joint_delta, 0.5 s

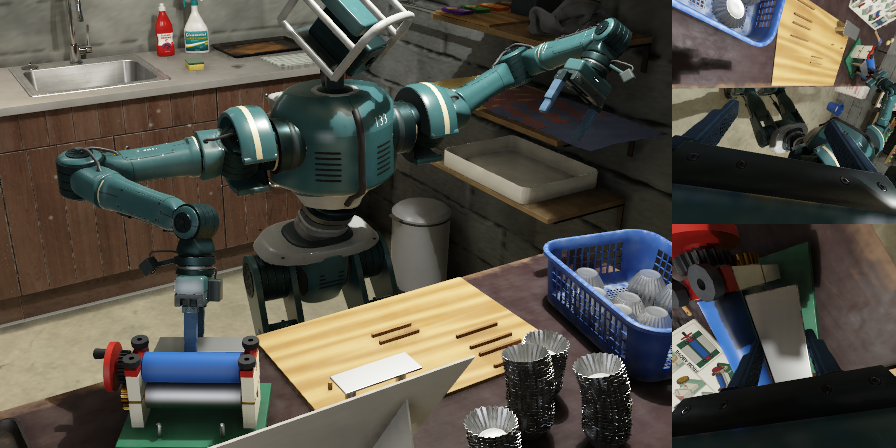R joints 60 92 -63 124 -111 75 150, 397 -439 106, 35 -18 -92, -83 40 -39, 52. L joints 55 113 -30 100 148 -103 12, 264 420 346, 10 -61 -79, -2 -79 61, 110. Torso joints 384. Base. Camera 1522 -715 851, -82 39 -42, 43 90 0

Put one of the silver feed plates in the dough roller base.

R492496493491495491504491 L499499501500500500501500 B500500500
